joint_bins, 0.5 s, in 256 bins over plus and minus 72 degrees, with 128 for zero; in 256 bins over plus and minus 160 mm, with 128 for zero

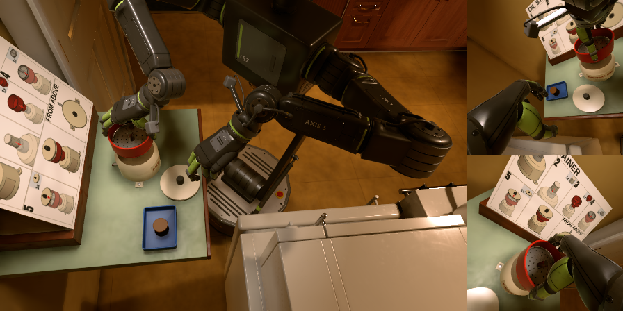R joints 122 14 -119 101 -92 92 -52, 488 -102 166, -1 -5 -100, 64 -77 3, 96, tips 15 -9 123, 22 113 119, 4 111 123, -14 106 122, -28 107 101. L joints 122 51 -105 125 80 -66 60, 435 136 214, 0 0 -100, -94 33 0, 65, tips 15 -7 124, 24 -86 125, 6 -86 125, -10 -41 66, -21 -39 60. Torso joints 471. Base. Camera 716 389 879, -44 -30 -85, -66 74 8

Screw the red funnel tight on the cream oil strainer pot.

112 107 122 62 179 164 190 242 130 128 128 128 129 127 128 128 128 128 128 128 128 128 128 128 128 128 128 127 128 128 173 128 128 128 128 128 128 128 128 128 128 128 128 128 128 128 129 128 128 128
